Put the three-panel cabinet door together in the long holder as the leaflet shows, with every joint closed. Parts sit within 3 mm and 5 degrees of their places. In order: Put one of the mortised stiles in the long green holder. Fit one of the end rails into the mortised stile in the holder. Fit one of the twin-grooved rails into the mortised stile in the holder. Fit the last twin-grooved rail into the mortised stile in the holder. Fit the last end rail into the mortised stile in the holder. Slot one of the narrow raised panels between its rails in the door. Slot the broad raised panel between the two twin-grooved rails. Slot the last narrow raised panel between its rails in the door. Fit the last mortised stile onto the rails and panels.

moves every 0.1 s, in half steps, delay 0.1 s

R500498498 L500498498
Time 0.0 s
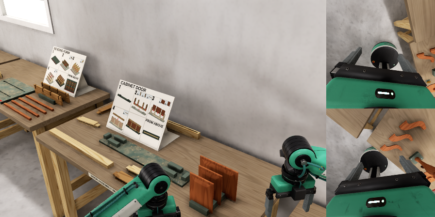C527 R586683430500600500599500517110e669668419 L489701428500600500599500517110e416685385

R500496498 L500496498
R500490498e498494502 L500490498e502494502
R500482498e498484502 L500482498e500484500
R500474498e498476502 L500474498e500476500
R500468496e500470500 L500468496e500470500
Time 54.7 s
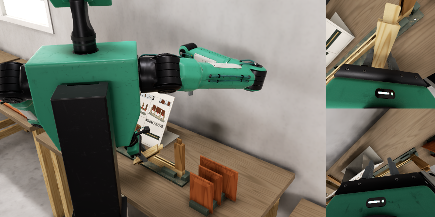C527 R526671623500600499535499406042e583621550 L473724565546583531507531405039e356668563

L515480510504478468500
L515480510504478468500
L515480512504478468500
L513482512504480468500
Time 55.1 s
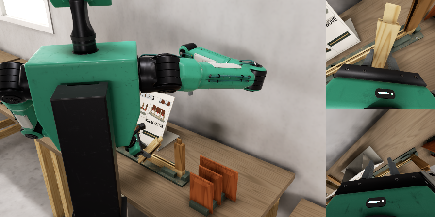C527 R526671623500600499535499406042e583621550 L476721568557572540526530408039e353674556

L513482512504480468500
L513480510504478468500e497534443
L513480510504478468500
L513482512506478468500
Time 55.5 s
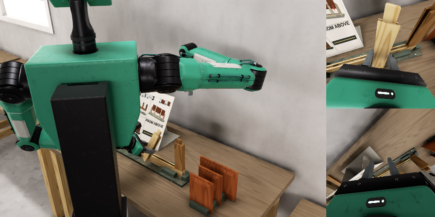C527 R526671623500600499535499406042e583621550 L479716571565555552549522416039e351683540

L514482514504478468500
L515478512504478468500
L515478512504480468500
L517480512504480470500e530528435
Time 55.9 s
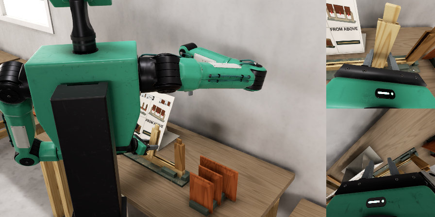C527 R526671623500600499535499406042e583621550 L483713574567538564566510425039e354691525

L516486514503480472500e535524442
L513500512502486480500
L507512507501492488500
L502512502501496494500
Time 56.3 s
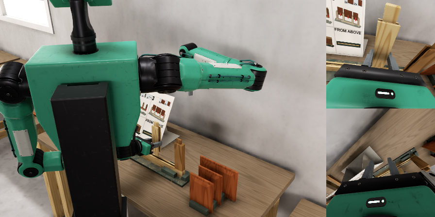C527 R526671623500600499535499406042e583621550 L486713577565527571574500433039e360695515

hold
L498498498
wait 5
L498500500
L498504502
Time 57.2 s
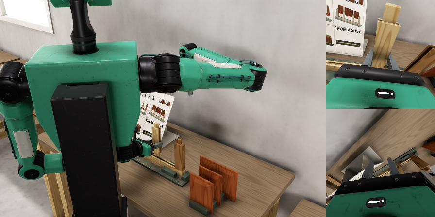C527 R526671623500600499535499406042e583621550 L486713577565526572574500433039e361695514

L498506502502498498500
L498508500
L498510498500500500500
L498510498
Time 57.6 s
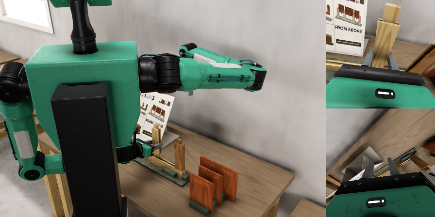C527 R526671623500600499535499406042e583621550 L486715577564525572575500434039e361695512

L498508500
L498508500
L498508500
L498510498
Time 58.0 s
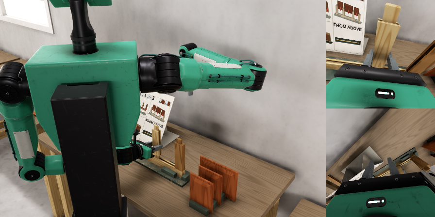C527 R526671623500600499535499406042e583621550 L486718577564526572575500433039e362696512

L498508498
L498508498
L500510498
L500510498
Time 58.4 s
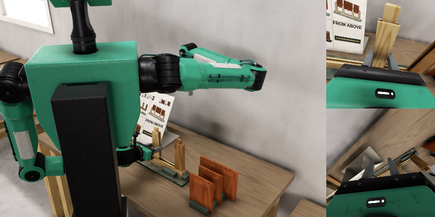C527 R526671623500600499535499406042e583621550 L486720577564526572575500434039e362696511

L498510500
L498510500
L500506500
hold
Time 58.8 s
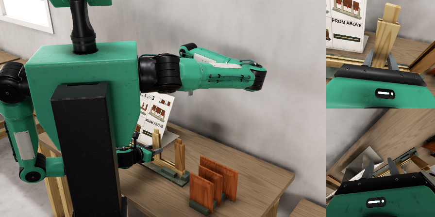C527 R526671623500600499535499406042e583621550 L486722578564526572575500434039e363696510

hold
hold
L500498500
hold
hold
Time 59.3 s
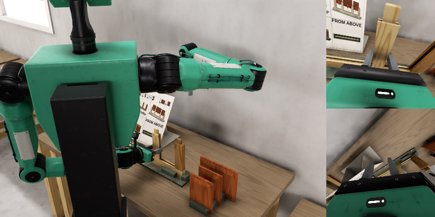C527 R526671623500600499535499406042e583622550 L486722578564526572575500434039e363696510

hold
L498498498
hold
L498498498500500500500
hold
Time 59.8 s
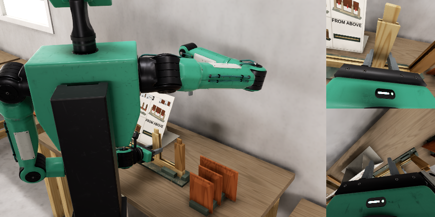C527 R526671623500600499535499406042e583621550 L486722578564526572575500434039e363696510

L498498498500500500517
hold
hold
hold
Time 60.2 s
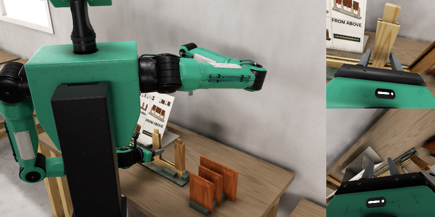C527 R526671623500600499535499406042e583621550 L486722578564526572575500434056e363696510

L496496498
L491484489
L484468480
L474454469502500500500
L465448460
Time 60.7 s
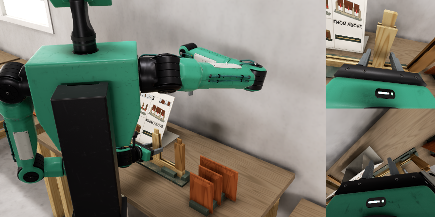C527 R526671623500600499535499406042e583621550 L484719576564526572575500434056e360696509

L456462450e450494478
L452480446e449494470
L458492451e458494467
L468498462
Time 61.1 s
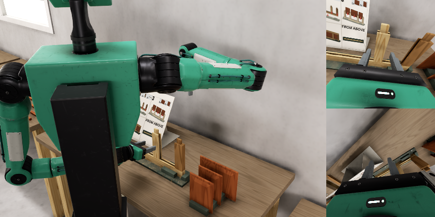C527 R526671623500600499535499406042e583622550 L475711565564526572575500433056e348694502

L482498480
hold
hold
hold
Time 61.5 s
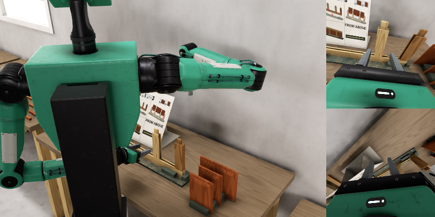C527 R526671623500600499535499406042e583621550 L471710561564526572575500433056e346694500

hold
B501504495
B503511486
B505518477
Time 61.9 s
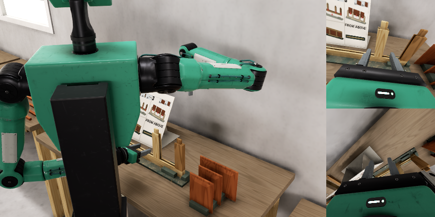C527 R527671622499600499534499406042e582622548 L472711561565526572574500433056e344694502

B507524469
B509531461
B510538452
B512543445
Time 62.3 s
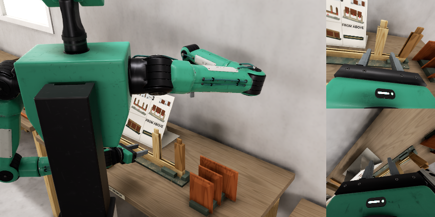C527 R528671616499600499526499404042e578622539 L468710560571526566568500427056e337694511

B515548438
B516552433
B517556428
B519559424
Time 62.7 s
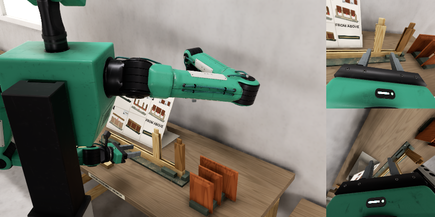C527 R531671600499600499506499400042e561622511 L460711558583526550551500414056e320694541

B520562420
L498500500 B520563419
B521564418
B521563418
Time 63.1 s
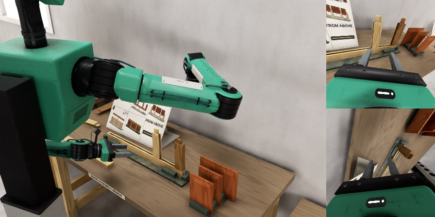C527 R529671582499600500482499402042e537622488 L451711558592526529529500404056e311694575

B520562418
B520561420
B519559424
B518556428
